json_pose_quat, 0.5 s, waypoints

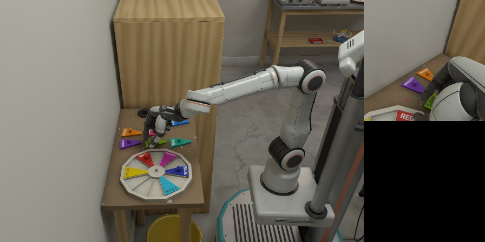R 627 80 73, 40 20 -89, 50 -87 3, 12, tips 22 42 176, 22 91 178, 10 60 99, -15 60 87, -30 55 79. Camera 457 1069 881, 3 -81 -58, -100 -4 0
{"arm": {"position": [0.627, 0.080, 0.073], "rotation": [0.047, -0.939, -0.255, -0.226], "gripper": 0.012, "thumb": [0.022, 0.042, 0.176], "index": [0.022, 0.091, 0.178], "middle": [0.010, 0.060, 0.099], "ring": [-0.015, 0.060, 0.087], "little": [-0.030, 0.055, 0.079]}}

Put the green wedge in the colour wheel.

{"arm": {"position": [0.621, -0.125, 0.061], "rotation": [0.016, -0.953, -0.065, -0.294], "gripper": 0.013, "thumb": [0.021, 0.041, 0.176], "middle": [0.009, 0.061, 0.105], "ring": [-0.014, 0.059, 0.092], "little": [-0.030, 0.055, 0.084]}}
